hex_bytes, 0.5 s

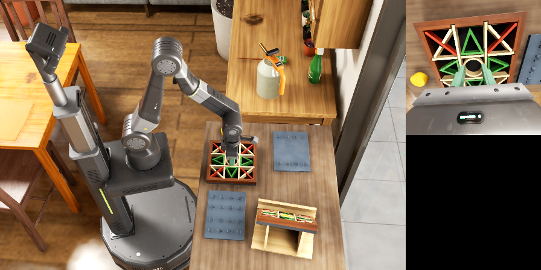R 37 1479 998, 0 100 0, -8 0 -100, 38. Base. Camera 2343, -5 79 61, 100 6 0

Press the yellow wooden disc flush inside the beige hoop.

77352B6998098037FE82E800800800
